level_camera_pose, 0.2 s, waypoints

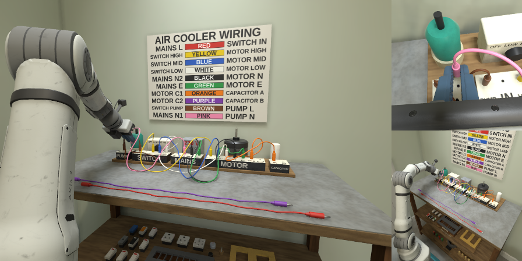R -285 154 838, 21 64 74, 96 1 -28, 10. Camera 248, 0 14 99, 100 0 0
R429538459521564574596501472010

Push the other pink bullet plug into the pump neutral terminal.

R428540457521564573596500472000
